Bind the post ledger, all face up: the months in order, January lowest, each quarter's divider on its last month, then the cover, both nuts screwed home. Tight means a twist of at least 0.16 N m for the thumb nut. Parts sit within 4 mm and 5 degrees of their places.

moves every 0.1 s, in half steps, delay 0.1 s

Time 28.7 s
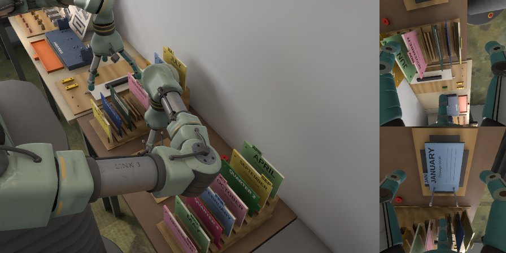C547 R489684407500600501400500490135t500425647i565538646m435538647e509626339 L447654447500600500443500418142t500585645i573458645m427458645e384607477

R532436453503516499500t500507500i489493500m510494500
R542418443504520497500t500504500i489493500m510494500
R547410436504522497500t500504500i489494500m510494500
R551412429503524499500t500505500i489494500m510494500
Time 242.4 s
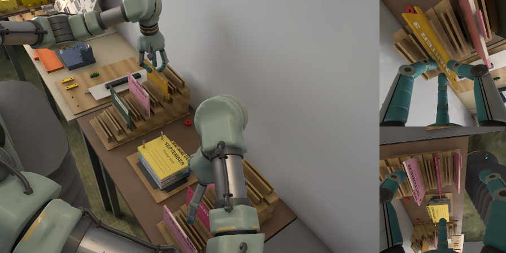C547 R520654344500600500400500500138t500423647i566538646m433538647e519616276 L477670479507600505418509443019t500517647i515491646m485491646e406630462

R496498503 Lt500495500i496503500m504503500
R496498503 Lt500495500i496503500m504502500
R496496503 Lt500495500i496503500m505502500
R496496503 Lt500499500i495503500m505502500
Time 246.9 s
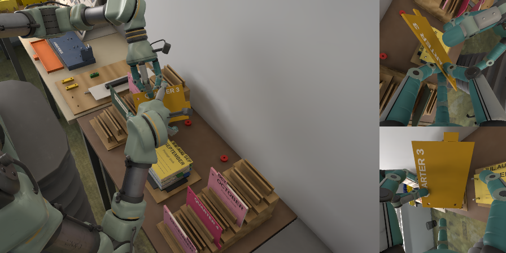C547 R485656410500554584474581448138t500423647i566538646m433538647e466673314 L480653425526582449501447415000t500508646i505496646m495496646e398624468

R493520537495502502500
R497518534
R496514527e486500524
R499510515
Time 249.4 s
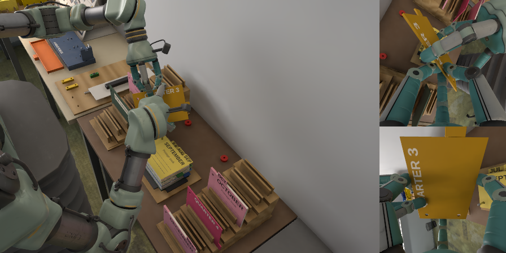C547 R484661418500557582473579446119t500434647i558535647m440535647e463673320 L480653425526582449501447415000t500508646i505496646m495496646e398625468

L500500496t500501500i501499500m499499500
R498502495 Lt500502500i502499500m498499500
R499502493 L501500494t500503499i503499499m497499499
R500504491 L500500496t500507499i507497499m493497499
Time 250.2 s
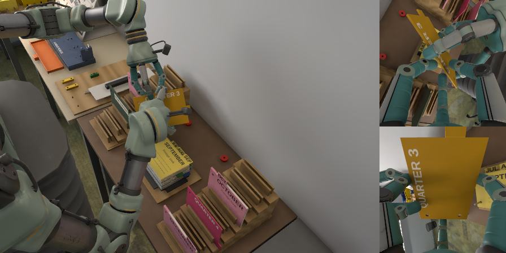C547 R485663416501557582471579445119t500435647i558535646m440535647e462674318 L480653425526582449501447415025t500521647i518490646m483489646e398625467

R514530462466544523500e480498537 L479466525504504500500
R516528463458554531500e474492561 L464462536511510501500
R519528462453562532500e472486580 L442470549520520501500
R520528463450564533500e481480582 L424480558528530503500
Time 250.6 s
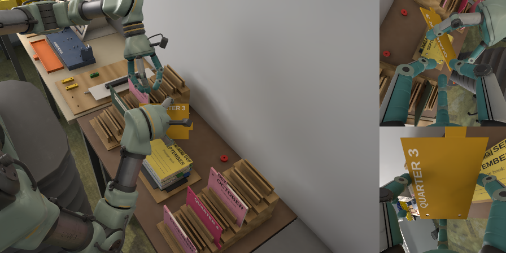C547 R487668410510571570450564442119t500435647i558536646m440535647e459674321 L477649428525583450499449414028t500522646i519489647m481489646e397622469

R521530461450566533500e488476583 L409494562536538504500
R520530463450564533500e500472576 L405502560539542506500
R520524470457556528500e525472553 L420506549535538506500
R517518475466546523500e599466502 L438506534530532506500
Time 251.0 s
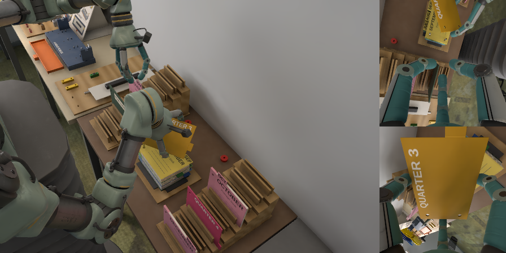C547 R490674404514588545422538450119t500435647i558536646m440535647e456671333 L463649438515591462483464408028t500522646i519489647m481489646e389615474

R516514477471538519500e643456468 L455504522524528505500
R517516475473536518500e665446455 L463506515524526505500
R517526470469540522500e659428463 L464508514527530504500
R515536470465546525500e644418475 L462512514534536503500
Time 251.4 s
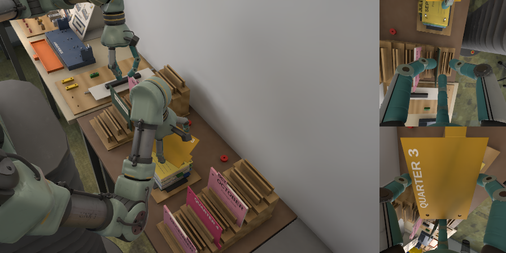C547 R493677401512595527410522463119t500435647i558536646m440535647e472666332 L456650443508596473469477408028t500522646i519489647m481489646e386612475

R512550477463548526500e607428491 L457516514538540505500
R508560484466544523500e564448505 L457516514539542506500
R502558492475534519500e527472513 L463514511533536505500
R500548496483524512500e507488513 L471510508527528504500
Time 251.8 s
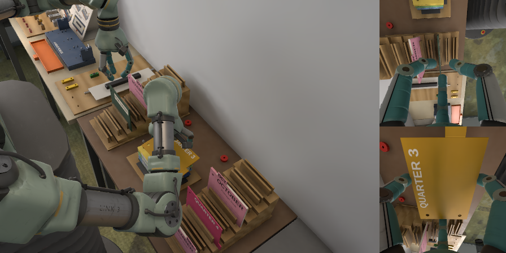C547 R494685398504600507402505483119t500435647i558536646m440535647e491655329 L450653446502600491451493413028t500522646i519489647m481489646e385610476

R498530499e499496511 L483504503517516502500
R498514499496506503500e496498507
R499504497499502502500e497500505
hold
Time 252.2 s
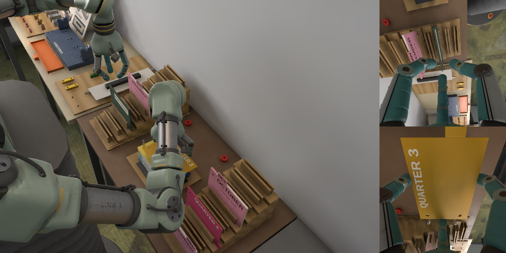C547 R494690398501600501400501490119t500435647i558536646m440535647e492653330 L447654448500600500443500418028t500522646i519489647m481489646e384610476

hold
R499496497
R498496499 Lt500504500i503498500m497499500
R494496508e503492513 Lt500512500i510494500m489495500
R486496520e505484521 Lt500520500i517490500m482490500
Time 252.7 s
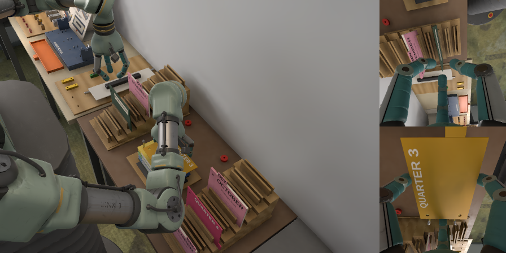C547 R494691398500600501400500491119t500435647i558536646m440535647e492653330 L447654448500600500443500418031t500524646i520488647m480488646e384610476

R477496533501502498500e508476533 Lt500524500i522487500m478487500
R470496543e505472543 Lt500526500i524486500m476486500
R470496543499502497500e498478544 Lt500526500i525486500m476486500
R473498536e492486538 Lt500528500i525486499m475486500
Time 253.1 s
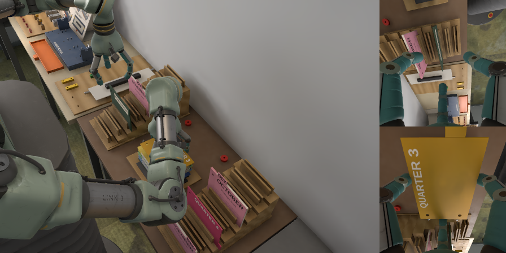C547 R491691403501600501400501491119t500435647i558536646m440535647e493650333 L447654447500600500443500418089t500553647i545474647m455474647e384610476

R481498524 Lt500518500i518490499
R489500513 Lt500512499i510494499m490494499
R496500504
R498502499
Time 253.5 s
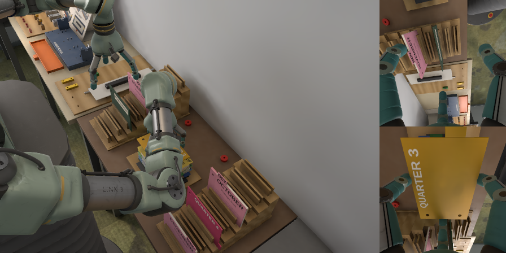C547 R488691407501600500400501492119t500435647i558536646m440535647e492649338 L447654448500600500443500418136t500577647i566462647m434462647e384610476

R499502497 Lt500499500
R499504497 Lt500499500
R499504497
R499504497
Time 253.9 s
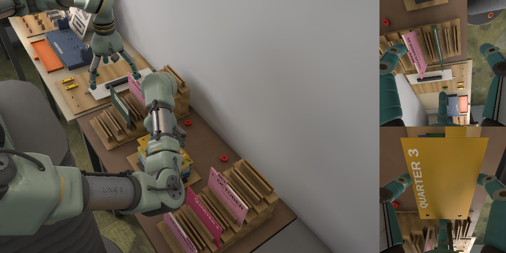C547 R488692408501600501400501492119t500435647i558536646m440535647e492649339 L447654447500600500443500418137t500577646i566462647m434462646e384610476

hold
hold
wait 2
R497508496
R497520496
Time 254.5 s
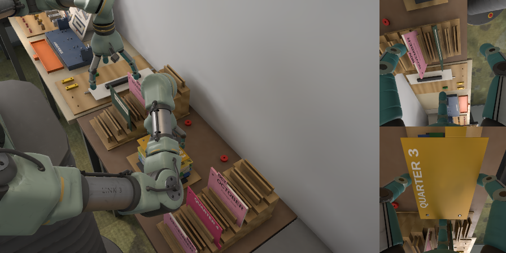C547 R488692408501600501400501492119t500435647i558536646m440535647e491650339 L447654447500600500443500418137t500577646i566462647m434462646e384610476

R497532496
R499536497
R499528497
R499520497
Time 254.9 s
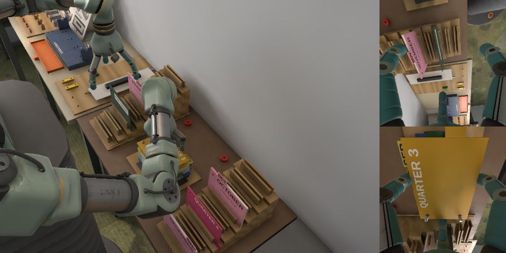C547 R488696408501600501400501492119t500435647i558536646m440535647e489652338 L447654448500600500443500418137t500577646i566462647m434462646e384610476

hold
hold
hold
hold
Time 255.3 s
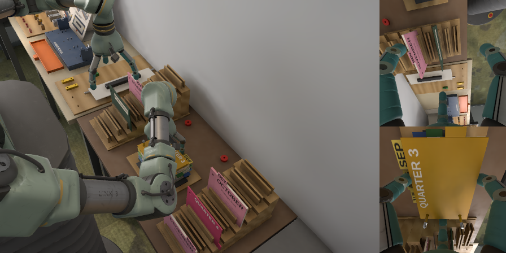C547 R488699408501600501400501492119t500435647i558536646m440535647e488653338 L447654448500600500443500418137t500577646i566462647m434462646e384610476

Rt500503501i497497501
R499496497t500501500i500500501
Rt500499500i501501500m499501500
R499492497t500497500i502501500m497502500
R500486496t500496500i503501500m496502500
R500474496t500492500i507503500m494503500
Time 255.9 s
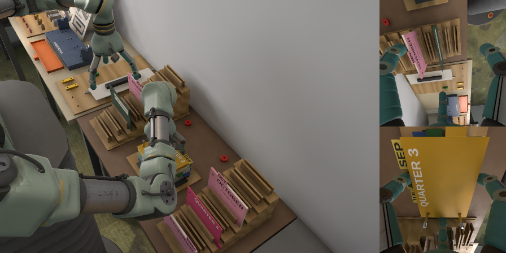C547 R488699408501600501400501492124t500432647i560537647m438536647e488653338 L447654448500600500443500418137t500577646i566462647m434462646e384610476

R500450496t500493500i506502500m497502500
R499426497i504500500m498501500
R499418497t500498499i501499500
R499426497
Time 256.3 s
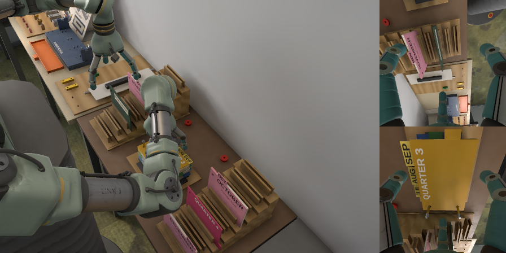C547 R488692408501600501400502492137t500425647i566539647m434539647e491650338 L447654447500600500443500418137t500577646i566462647m434462646e384610476

R500450496
R500472496500500500500t500499500
hold
R499494497
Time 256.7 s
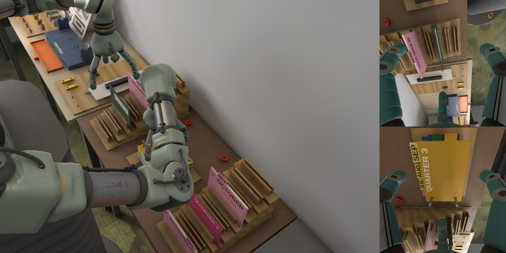C547 R488685407502600501400502492138t500424646i566539647m434539647e496644339 L447654448500600500443500418137t500577646i566462647m434462646e384610476

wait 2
R506486492500502500500t500509500i493496500m507496500
R514474485500506500500t500512500i490494500m510494500
R528452471503512499500t500511500i490494500m509494500
R541434458503516499500t500507500i490494500m509494500
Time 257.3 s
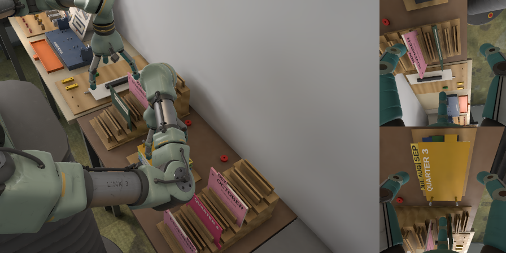C547 R489683407502600501400502492123t500431647i560535647m440535647e497643339 L447654448500600500443500418137t500577646i566462647m434462646e384610476

R552418450504520497500t500504500i490494500m510494500
R558410442503522499500t500504500i490494500m510495500
R564412438503524499500t500505500i490494500m510495500
R569418434503524499500t500507500i490494500m510494500e560434438
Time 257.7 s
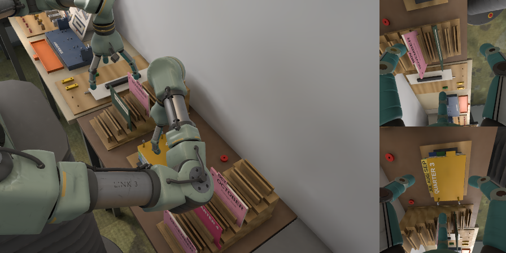C547 R496673401503600502400503502100t500439647i549528647m451528647e507634333 L447654447500600500443500418137t500577646i566462647m434462646e384610476

R576432428503526499500t500508500i490494500m510494500e549448428
R581446422503528499500t500509500i490494500m510494500e541460422
R586456417503530499500t500509500i490494500m510494500e536466415
R589462415504530497500t500509500i489494500m511494500e529472414
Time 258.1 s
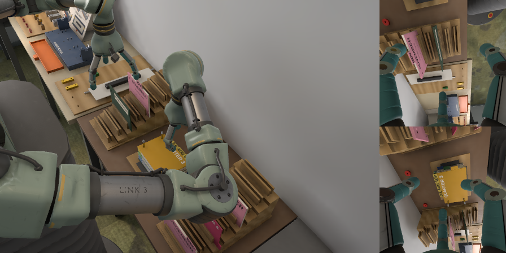C547 R507662391504600504401503515077t500448647i537521647m462522647e516624322 L447654447500600500443500418137t500577646i566462647m434462646e384610476

R589470415504528497500t500512500i489494500m511494500e522478415
R589478415504528497500t500512500i489494500m511493500e513490415
R586496417504526497500t500512500i495497500m507496500
R580514424503524499500t500513500i495497500m505497500
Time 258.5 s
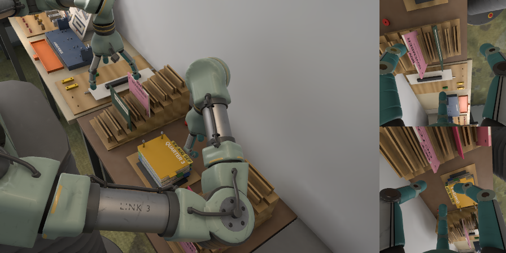C547 R519658380505600505404504528053t500459647i526515647m473516647e520620309 L447654447500600500443500418137t500577646i566462647m434462646e384610476

R565534436501518498500t500513500i497498500m504498500 L498498499
R549546451501512498500t500503499i493496498m507496498
R529546470t500510495i483490492m517490492
R515538483t500504498i496498498m504498498
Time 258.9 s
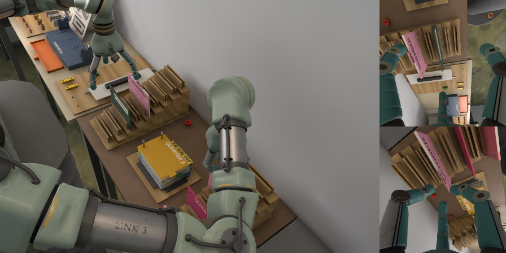C547 R532661368507600505409504540030t500475647i519511647m481511647e519624298 L447654447500600500443500418137t500577646i566462647m434462646e384610476

R504522493t500511497i492495496m508495496
R499512497t500497503i509505504m491505504
Rt500497503
hold
